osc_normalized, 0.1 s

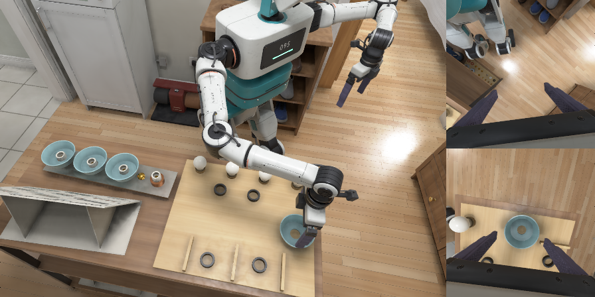R 583 -287 97, -1 0 -100, 67 -74 -1, 128. L 344 250 162, 0 0 -100, 0 100 0, 128. Base. Camera 695 -714 935, -46 39 -79, 61 79 3

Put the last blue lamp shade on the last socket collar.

[0.007, 0.005, -0.018, 0.000, 0.000, 0.000, -1.00, 0.000, 0.000, 0.000, 0.000, 0.000, 0.000, -1.00, 0.000, 0.000, 0.000]
